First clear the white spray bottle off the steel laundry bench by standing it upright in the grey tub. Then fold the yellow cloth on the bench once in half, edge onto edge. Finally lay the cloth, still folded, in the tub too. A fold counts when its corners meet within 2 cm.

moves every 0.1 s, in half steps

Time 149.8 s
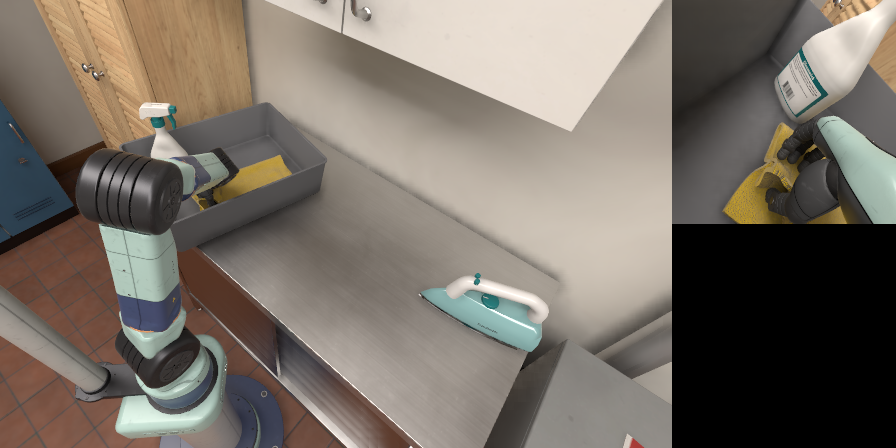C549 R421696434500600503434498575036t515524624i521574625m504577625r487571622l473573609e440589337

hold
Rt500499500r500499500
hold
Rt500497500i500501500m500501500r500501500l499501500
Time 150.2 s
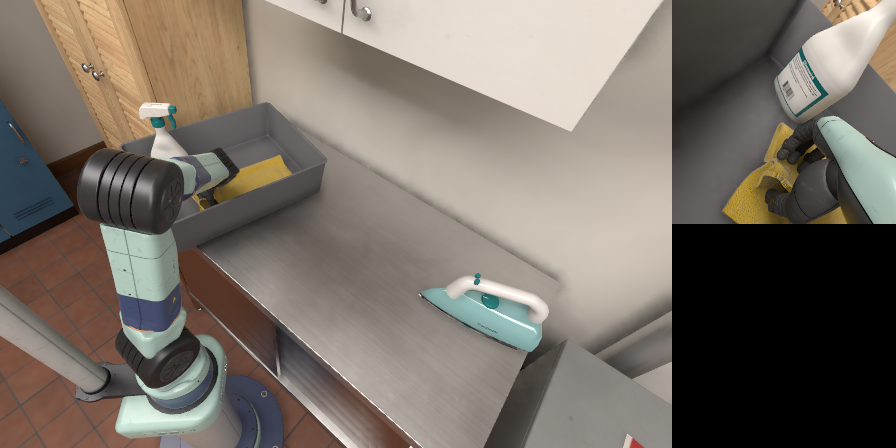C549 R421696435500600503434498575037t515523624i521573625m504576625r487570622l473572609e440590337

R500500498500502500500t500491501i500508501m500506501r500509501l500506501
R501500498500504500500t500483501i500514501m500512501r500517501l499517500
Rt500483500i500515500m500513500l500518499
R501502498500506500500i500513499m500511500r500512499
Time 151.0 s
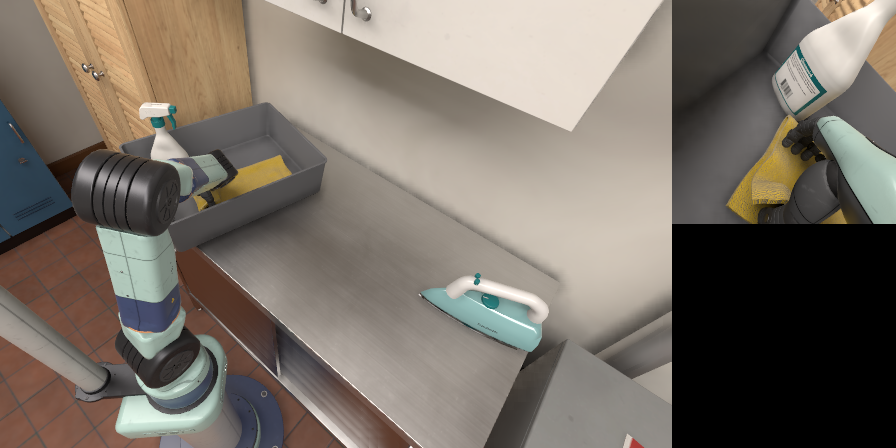C549 R421696434500600503437497578074t515504624i521594624m504593625r487591622l472592608e439589336

R500500498500506500500
R500500498500506500500i500499501m500500501
R499502496500506500500i500498501m500499501
Ri500497501m500498501
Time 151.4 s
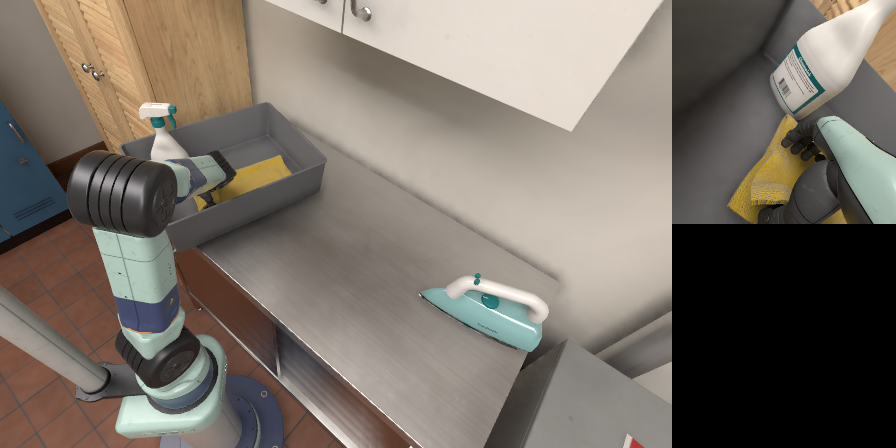C549 R421696434500600503440497580074t515503624i521593625m504593625r487591622l473591608e438589335

hold
Ri500497500m500498500
Rm500498500
hold
R500500500m500498500
Ri500499500
R502504500
R502506500502500501500
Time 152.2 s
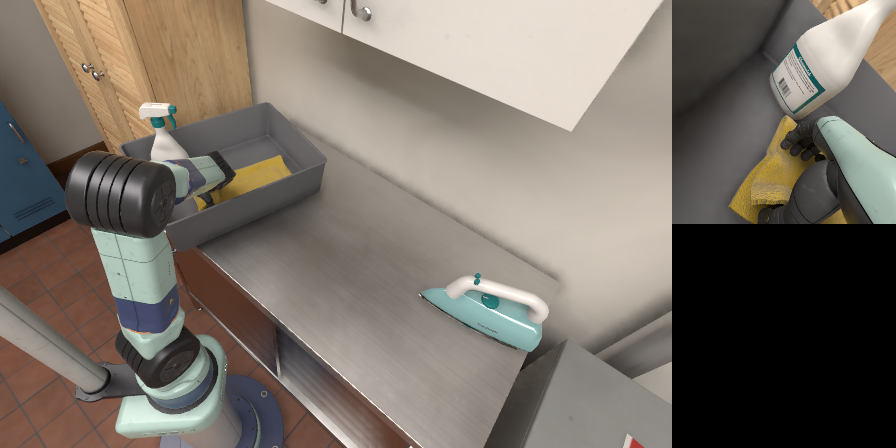C549 R421696433500600503441497581071t515503624i521590625m504590626r487591622l473591608e438589335

hold
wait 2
Rm500500499
hold
hold
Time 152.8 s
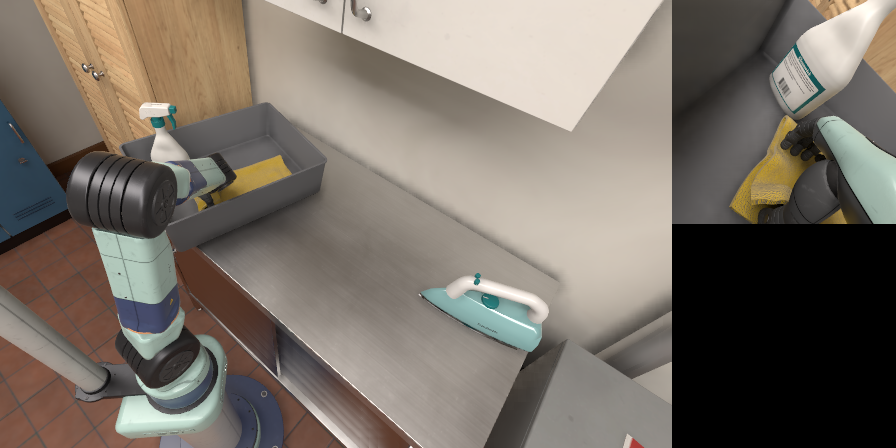C549 R421697433499600505441496580071t515503624i521590625m504590625r487591622l473591608e439589335

R500506500
Ri499499500
Rm500500501
R500506500
Ri500500501
Rt501500501
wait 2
Ri500502500m500513499r501508500l501507497
hold
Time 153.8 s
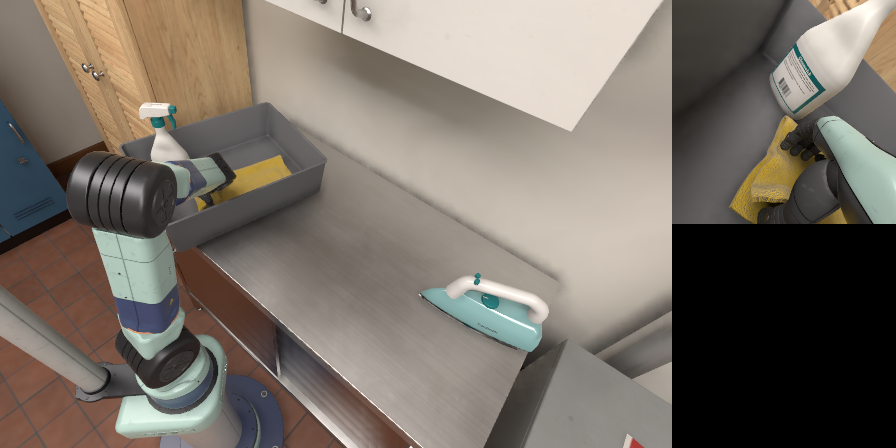C549 R421697433499600504441496581072t515504625i521590626m504592625r487593622l473592608e439589335

Rr500507500l500507497
Ri500502500m500507500r500506500l499507497
Rr500505500l498507497
Rm500504501r500505500l499505497
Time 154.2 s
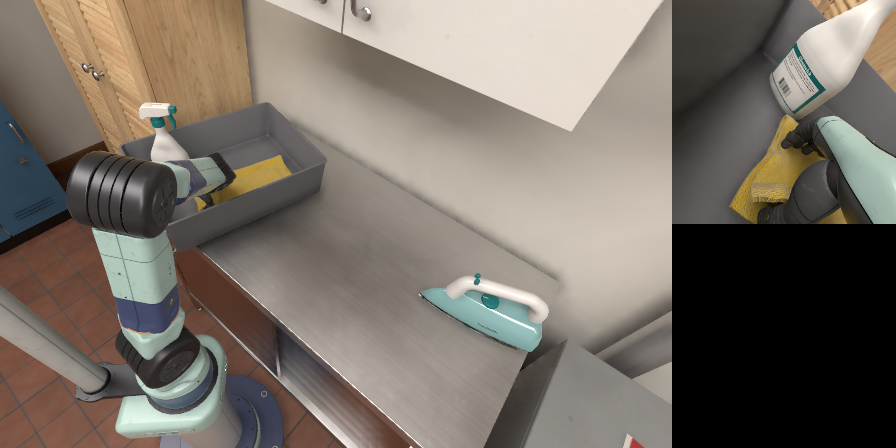C549 R421697433500600504441496581079t515504625i521592626m504603625r488601622l473600604e438589335

Ri500502501r500505500
Ri500502500
Ri500503500l500499501
Ri500506499
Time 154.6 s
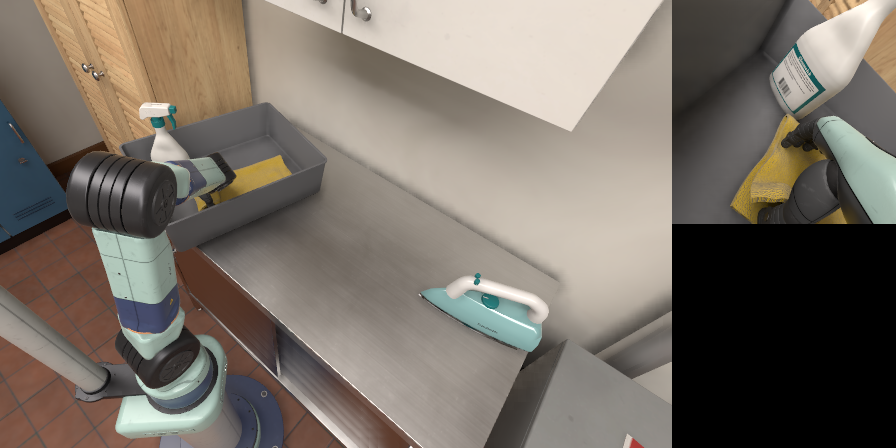C549 R421697433499600504441496581081t515504625i521594627m504606626r488607622l472604602e438589335

Ri500504500l500499501
Ri500504500l500501500
Ri500505499
Ri501509498
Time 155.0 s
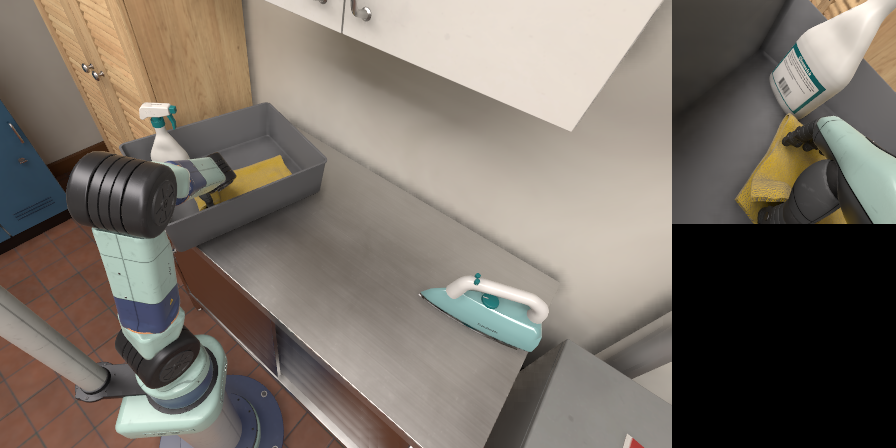C549 R421697433500600504441496581082t515504625i520597627m504606626r488607622l472603603e438589335

hold
R500504500t500483498i501505499m500498500r500498500l500501500
R501496498502500501500t500480496
R503490493503500503500t501479495
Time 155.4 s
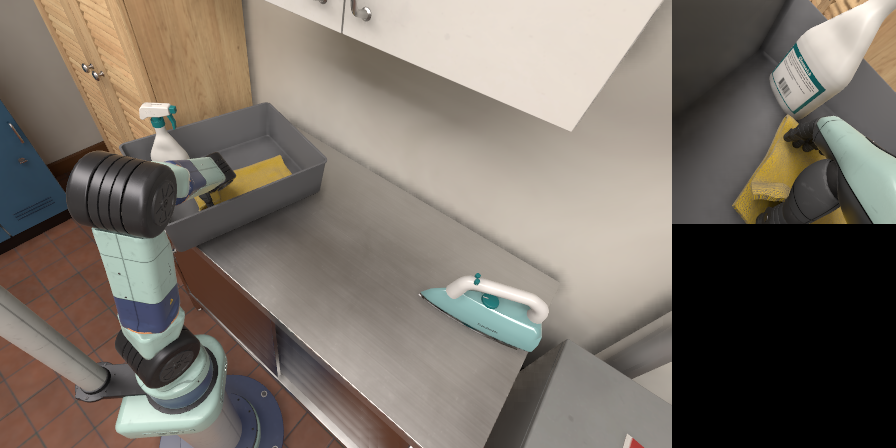C549 R421697433500600504441496581094t514494625i521604625m504604626r488606622l472603603e438589335

R504488489505500505500t501486494i500502499
R503486485t501499500i499500500
R504488483505500503500t500505503
R504490481505500503500t500507504i500499501
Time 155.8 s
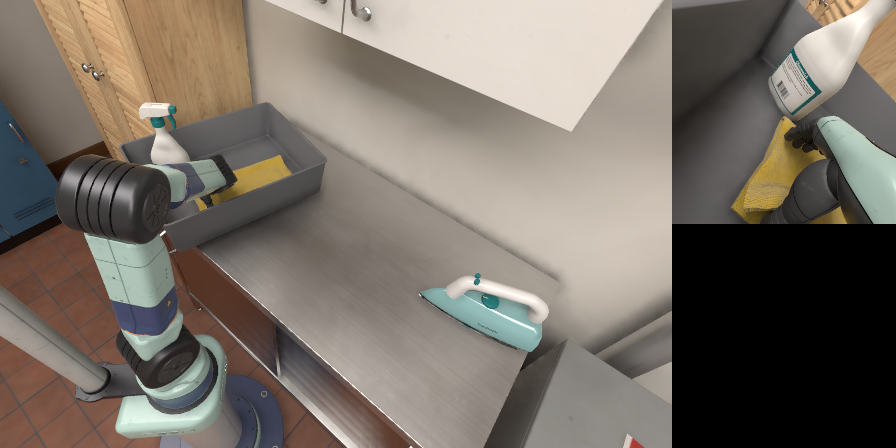C549 R421695432498600507441493580096t516485622i521605624m504604626r488605622l472604603e437588331

R504490481m500501500
R504484481t500502501
R504474481
R504464483
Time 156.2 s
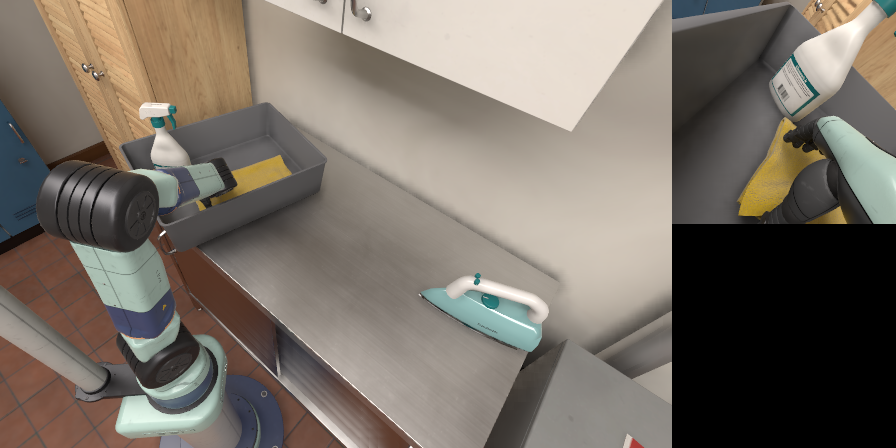C549 R422692429496600508441491580096t516489624i521603625m504605626r488605622l472604603e434588327

R505460485
R504464489
R500476492500500502500
hold
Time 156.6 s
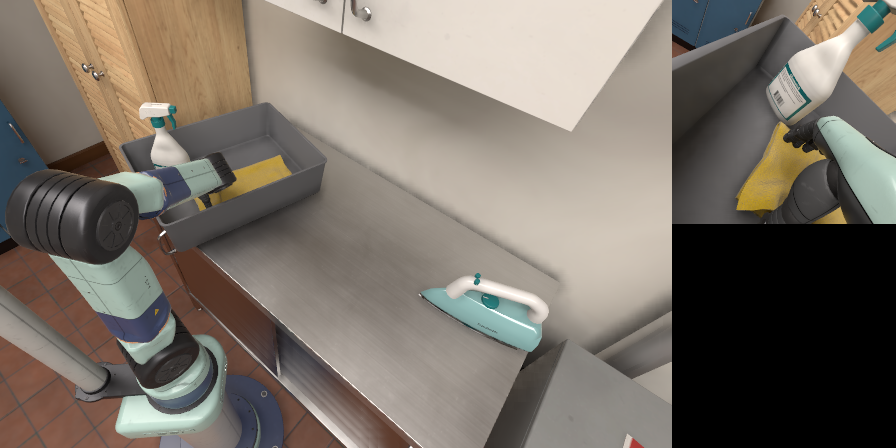C549 R422687426497600508441491580096t515489624i521603625m504605626r488605622l472604603e429587323

R500496498
hold
hold
R502492500498508500500
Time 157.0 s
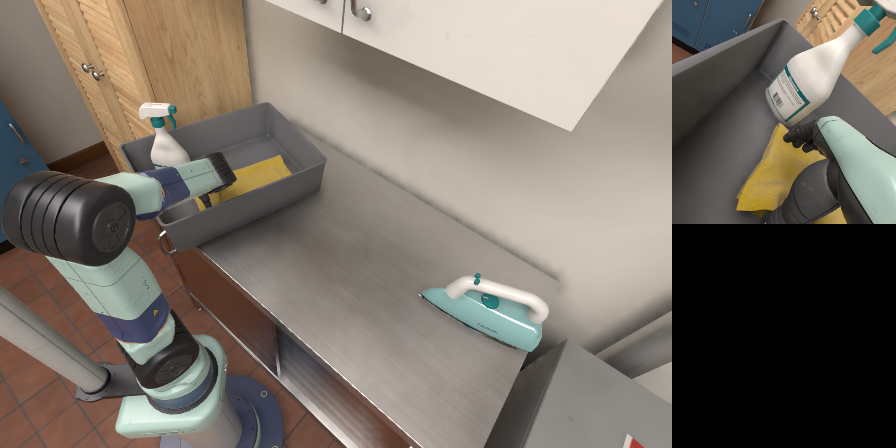C549 R422686426496600509441490580096t515489624i521603625m504605626r488605622l472604603e429587322

R502484500496520501500
R504472499494532501500
R505466497492542502500
R507460494492548502500
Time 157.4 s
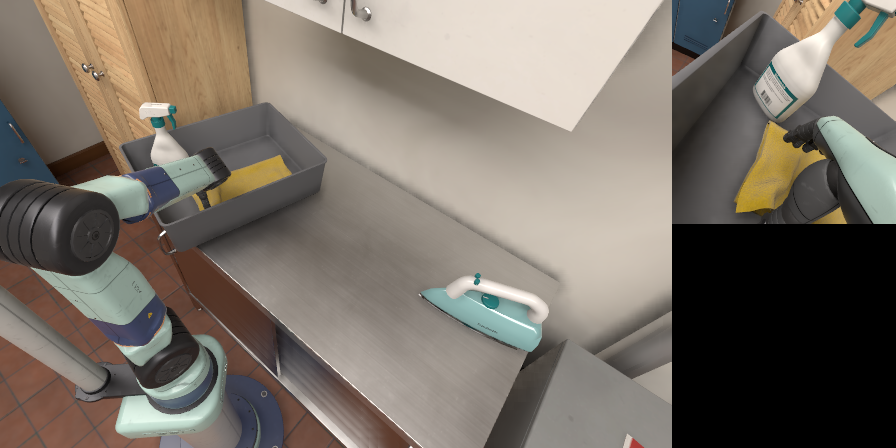C549 R423682426496600506455493589096t515489624i521603625m504605626r488605622l472604603e425587318

R507458494490552502500
R509458494490552502500
R511458493490552500500
R512458491490552500500
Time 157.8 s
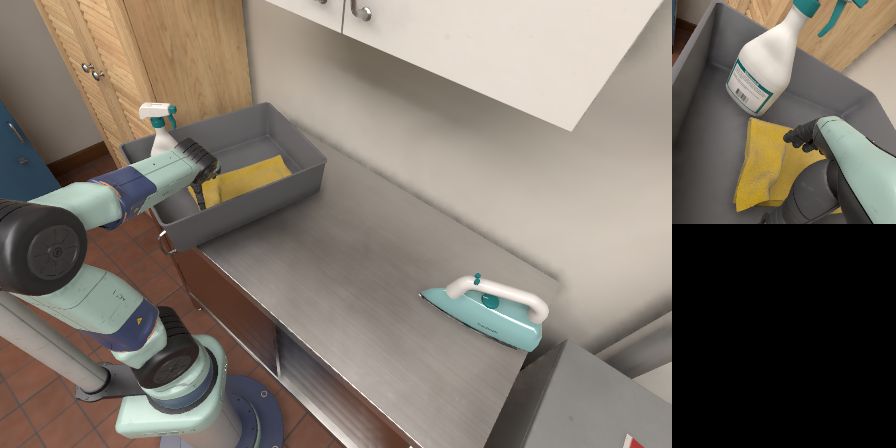C549 R424676425496600502482498598096t515489624i521603625m504605626r488605622l472604603e417588312

R514460489490554502500
R516462488490554502500
R518464488490554502500
R519466485490552502500
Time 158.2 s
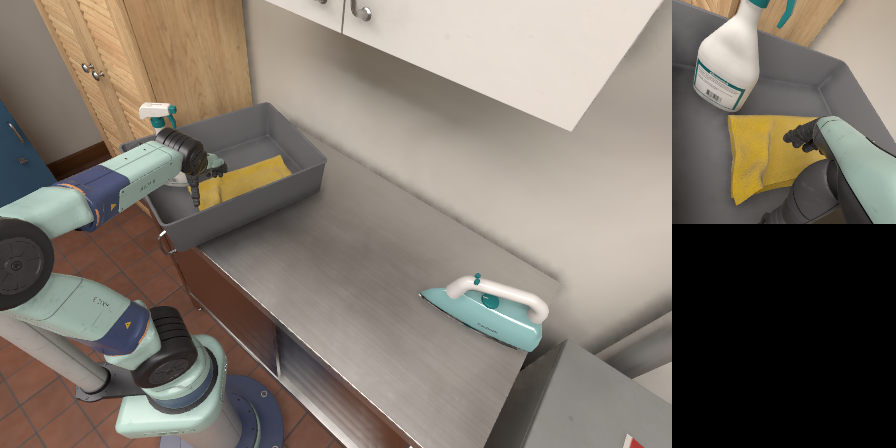C549 R427670423495600498510503599096t515489624i521603625m504605626r488605622l472604603e409590307

R521466485490552502500
R523468482490552502500e449514493
R525468482490554500500e466510496
R524470480490554500500e486504495
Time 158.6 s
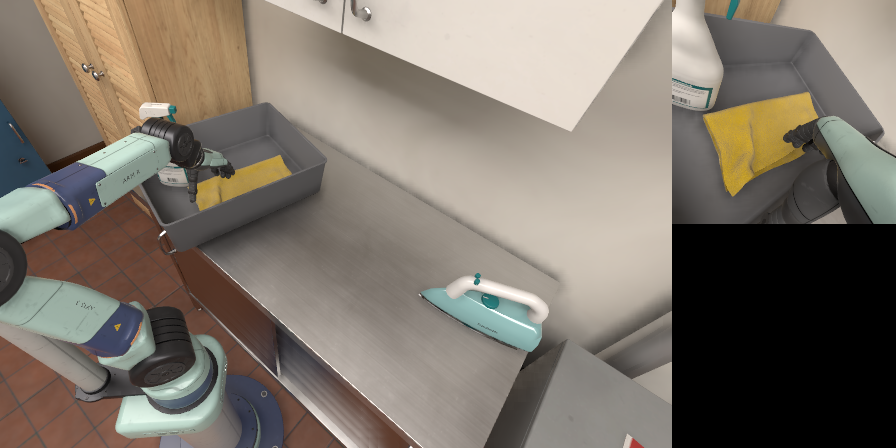C549 R430665420493600494538508592096t515489624i521603625m504605626r488605622l472604603e400592306

R526470480490552502500e501500496
R526470480490552502500e506498499
R528470479490552502500e501500504
R526470480490552502500e502498508
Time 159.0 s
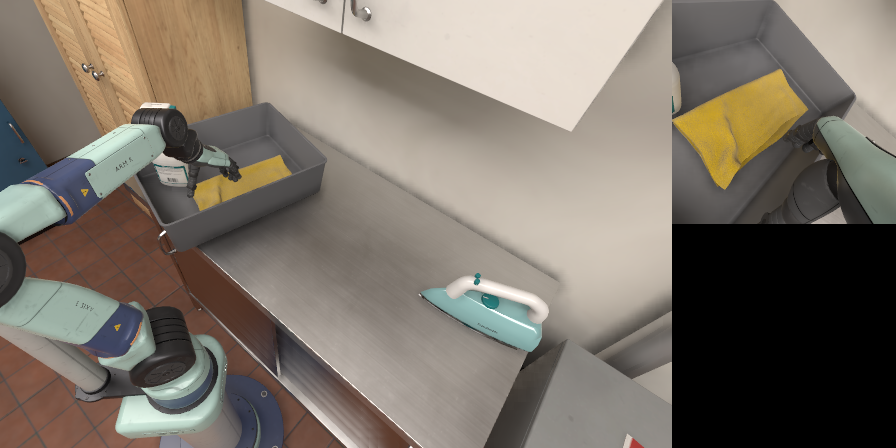C549 R434660416489599492562513577096t515489624i521603625m504605626r488605622l472604603e400592305

R526472480490550502500e506496509
R521476483492542502500e509496510
R517482486492532500500
R510488491496520499500
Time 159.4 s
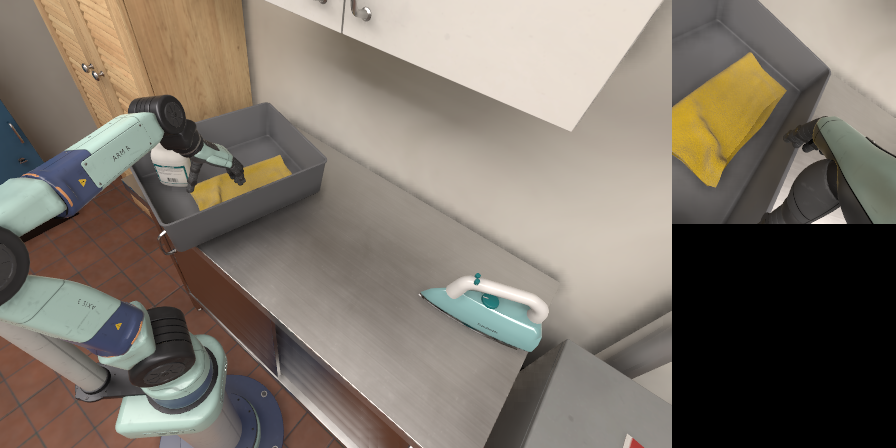C549 R437656414487599490578517561096t515489624i521603625m504605626r488605622l472604603e401592307

hold
hold
hold
hold
R517502512
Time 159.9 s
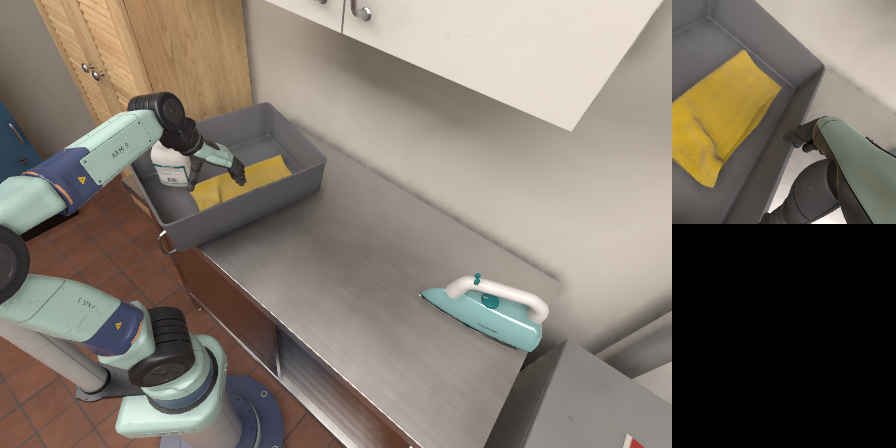C549 R438656413487599490579517559096t515489624i521603625m504605626r488605622l472604603e401591307

R537502528
R565504548
R584504562
R599506571
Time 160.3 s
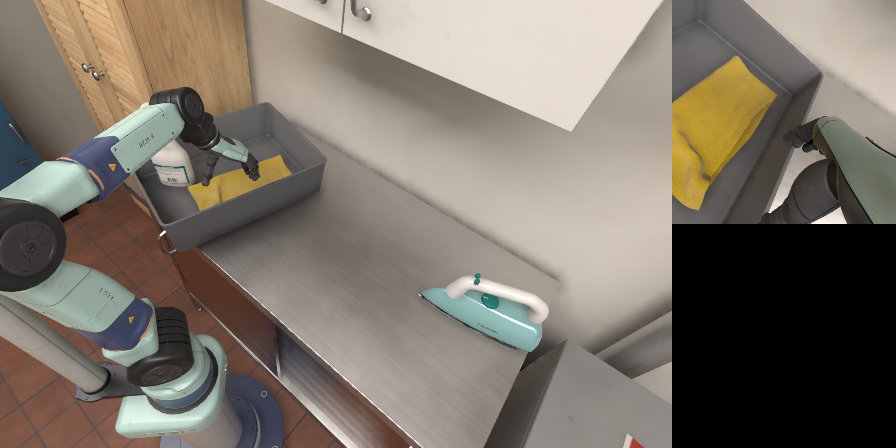C549 R446656419487599490579517559096t515489624i521603625m504605626r488605622l472604603e410589313

R607506578
R611506579500500500500
R611506581
R611506581
